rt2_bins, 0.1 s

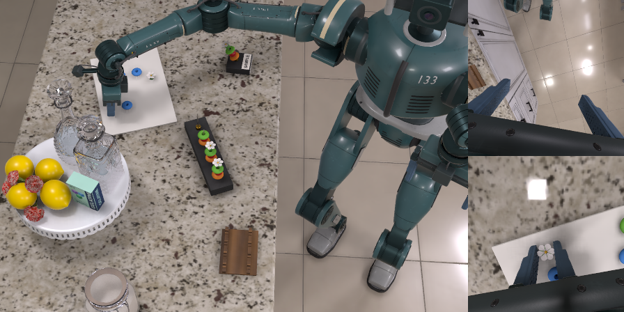R 449 -673 19, 10 -10 -99, -73 -68 0, 24. L 434 207 353, 0 0 -100, 0 100 0, 110. Base. Camera 1266 259 1526, -48 -31 -83, -55 84 0

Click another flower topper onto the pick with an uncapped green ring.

0 128 128 130 128 128 128 225 128 128 128 128 128 128 0 128 128 128
